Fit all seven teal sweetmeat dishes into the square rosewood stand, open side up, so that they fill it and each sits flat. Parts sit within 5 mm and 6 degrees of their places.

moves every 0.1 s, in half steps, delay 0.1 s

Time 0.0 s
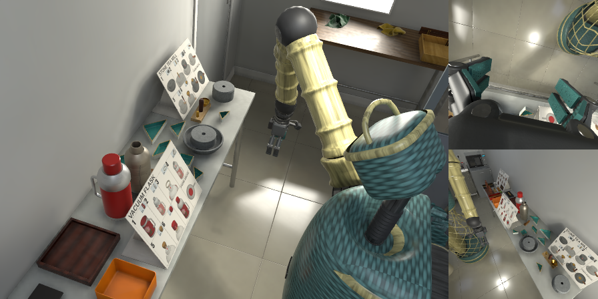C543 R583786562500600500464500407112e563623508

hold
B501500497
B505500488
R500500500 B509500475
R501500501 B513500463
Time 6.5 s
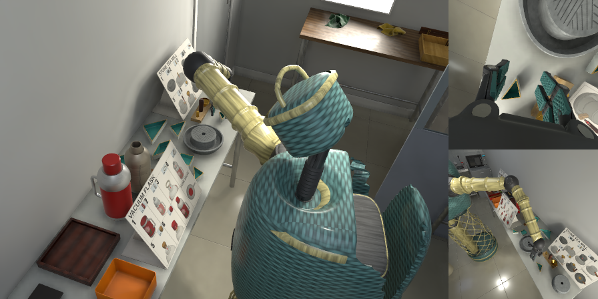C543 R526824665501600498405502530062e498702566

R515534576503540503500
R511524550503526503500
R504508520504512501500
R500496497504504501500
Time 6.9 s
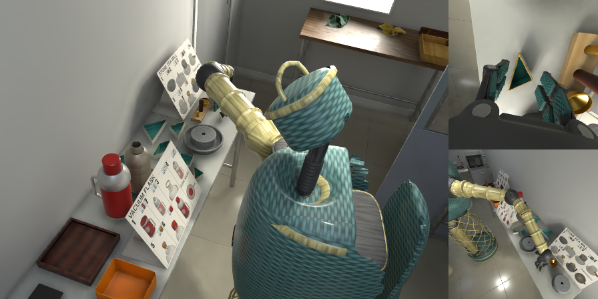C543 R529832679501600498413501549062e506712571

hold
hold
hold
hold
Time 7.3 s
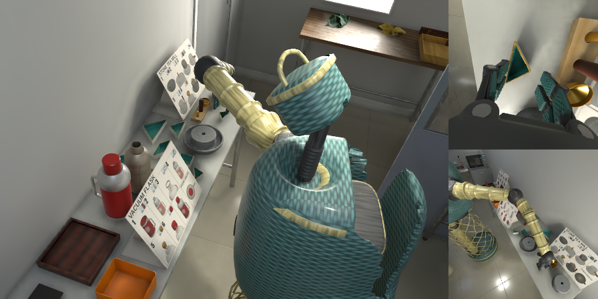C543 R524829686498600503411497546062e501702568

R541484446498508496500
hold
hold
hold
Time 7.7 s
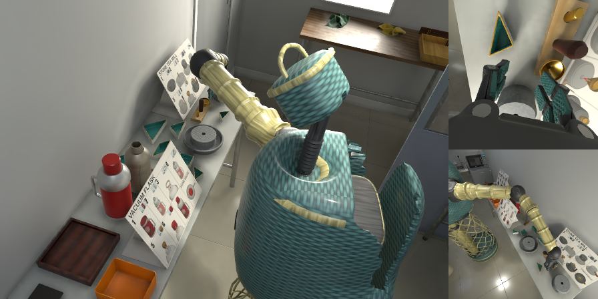C543 R520820695501599511408497538062e496698564

hold
R581558379
R584556381
R581546376
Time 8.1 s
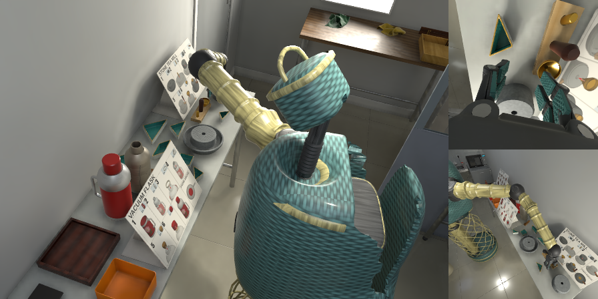C543 R520818692501599512408496539062e496697565

R575532368
R568518351
R565510337e535548532
R563506330e521548525
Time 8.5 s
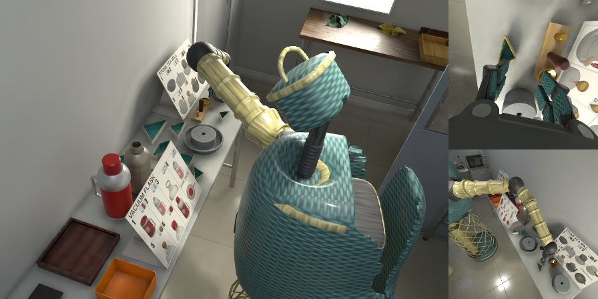C543 R520810680497600509410493543062e492683559

R561506326e512550522
R556500332e511548524
R545490341e511542524
R534484350e508536521
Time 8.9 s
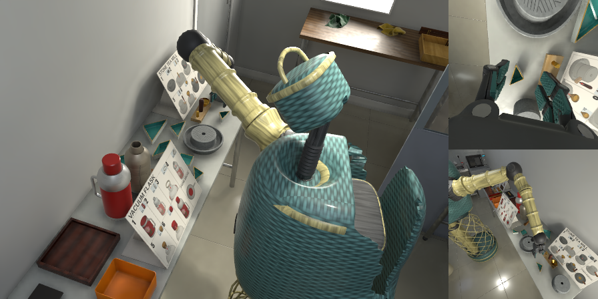C543 R524802656498600507412495547062e484667546

R523478362e505534521
R513472376e504528520
R503466392e504520517
R496462410e502516513
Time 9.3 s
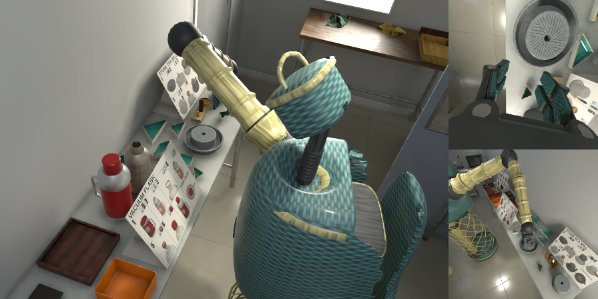C543 R527792629500600504413498550062e480655533

R489460423e497510506
R492462425e497502497
R495464431e495492487
R498474434e493484475
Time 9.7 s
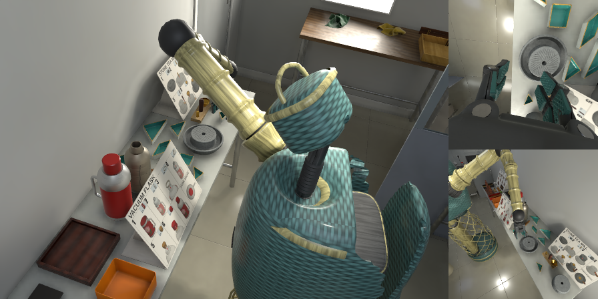C543 R524780607500600504413498549062e477647523

R500484438e491476462
R500498438e491470451
R498498422e489472447
R493492404e487472443
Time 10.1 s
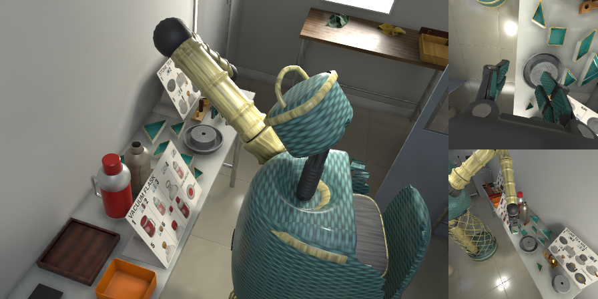C543 R524778593500600502413499549062e475641512

R491492394e490476445
R491494391e494480454
R491496397e495484461
R493500404e496486466
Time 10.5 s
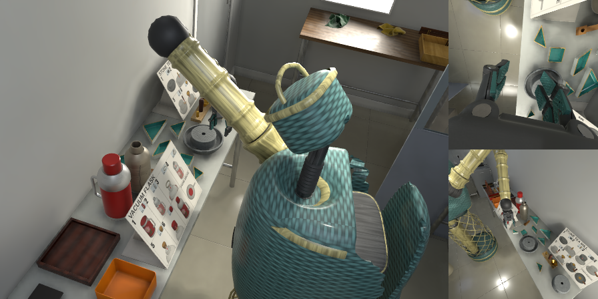C543 R521777571500600503413498549062e473634498

R496504415e497488465
R499508426e498486458
R498510431e498484452
R497504432e499486456
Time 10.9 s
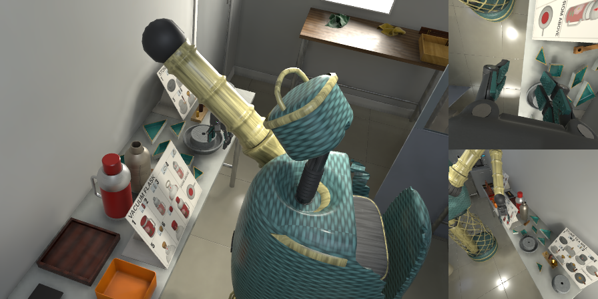C543 R520779554500600502413499549062e472630488

R496496436e498488463
R495496455e499494477
R499498480e500498492
R501504499e500502497
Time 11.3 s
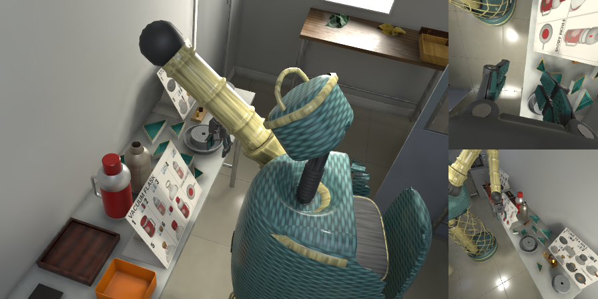C543 R519778544500600503413499549062e472628482

hold
hold
R500496494
hold
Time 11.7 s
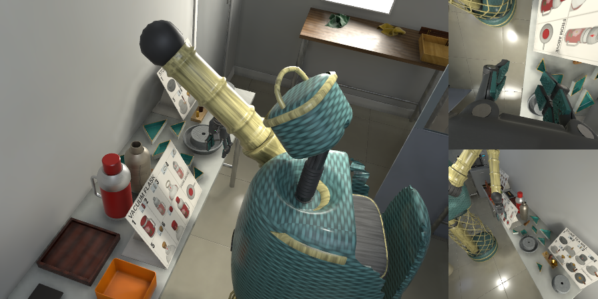C543 R520778544500600502413499549062e472629482

hold
hold
R501500501
hold
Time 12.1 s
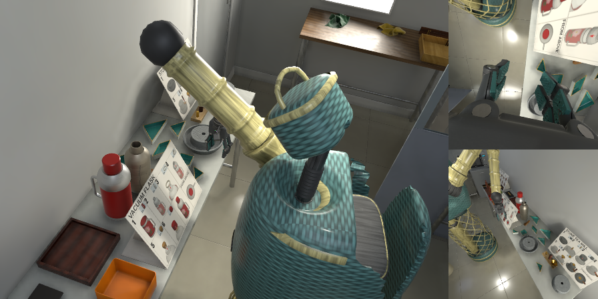C543 R520778545500600502413499549062e472629482

hold
R500500500
hold
B500500497
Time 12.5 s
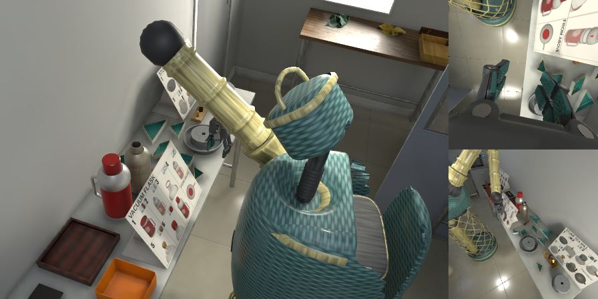C543 R520778545500600502413499549062e472629482

B500500490
B500500480
B500500469
R503500503 B500500458
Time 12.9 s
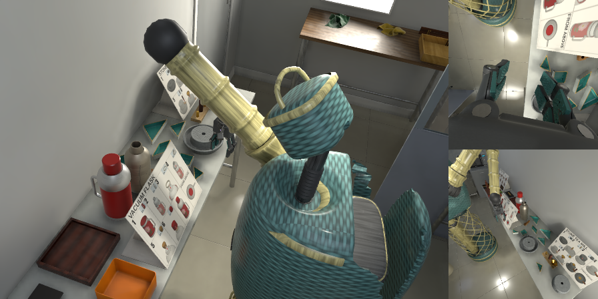C543 R528778547500600502416499554062e477629488

B500500449
R503498500 B500500442
B500500434
B500500428
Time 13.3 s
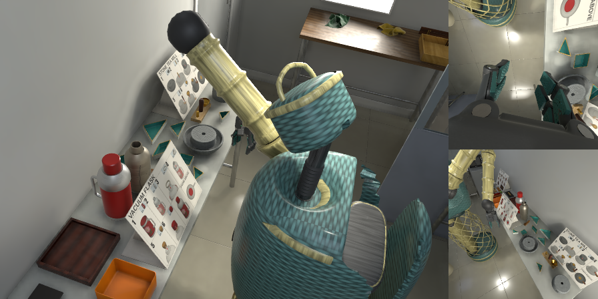C543 R554778554500600502426499568062e493628504

R503500500 B500500424
B500500422
B500500420
B500500421
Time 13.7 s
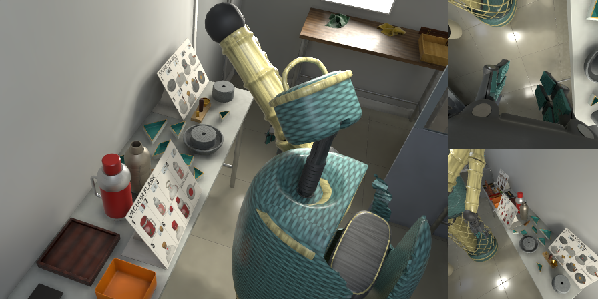C543 R591778555501600502444499583062e520628521

B500500422
B500500426
B500500431
B500500436
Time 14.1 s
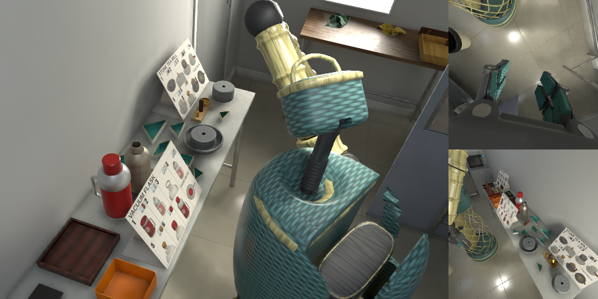C543 R625778549501600502464499593062e549628531

B500500444
B500500452
R497500500 B500500463
B500500472
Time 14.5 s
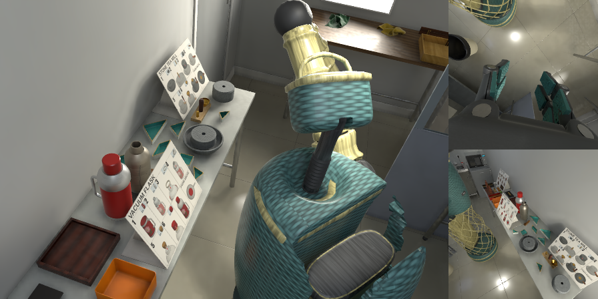C543 R646778540501600501478499598062e568628534

B500500483
R494498500
B502500509
B506500525
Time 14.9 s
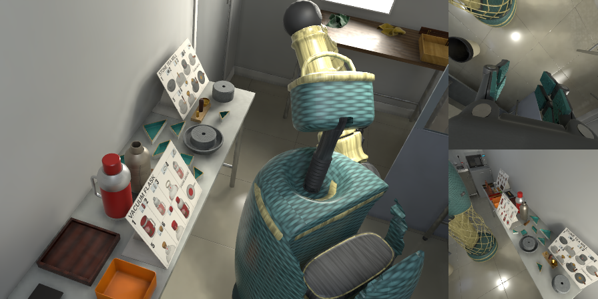C543 R649778539501600502480499598062e570628534

B509500540
R494500503 B512500552
R494500500500498500500 B515501563
B517501569
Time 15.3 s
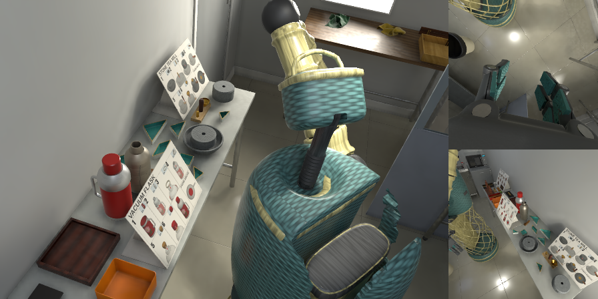C543 R624778552501600502465499594062e548628536

B518501571
B517501569
B516501563
R501498499 B514501553
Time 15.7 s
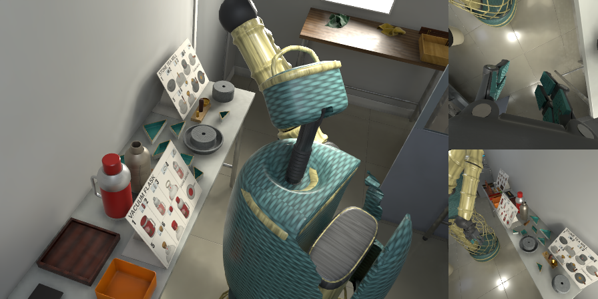C543 R587778564501600502447499585062e516628532

B510500541
R504500498 B506500526
hold
R507498498
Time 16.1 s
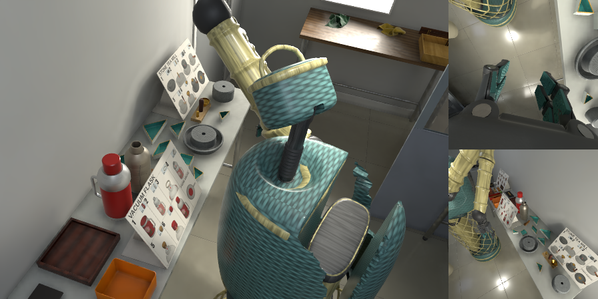C543 R572778567501600502440499580062e504628529

hold
R500500500500502500500
hold
hold
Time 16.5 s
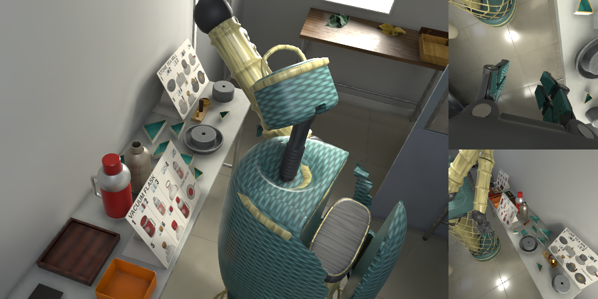C543 R573778567501600502441499580062e504628530

hold
hold
R497502503
R493504510500498500500
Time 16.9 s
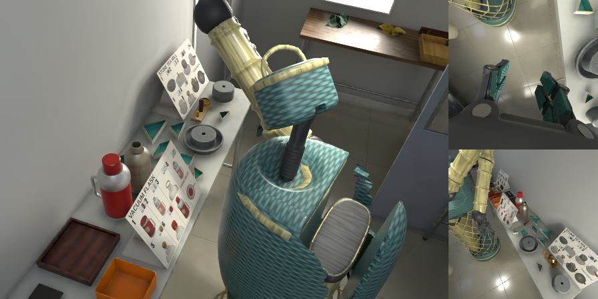C543 R573779567500600502441499580062e504629530

R489512527500496500500
R484520545500494500500
R476530565500492500500e489536530
R468536579500492500500e485546535
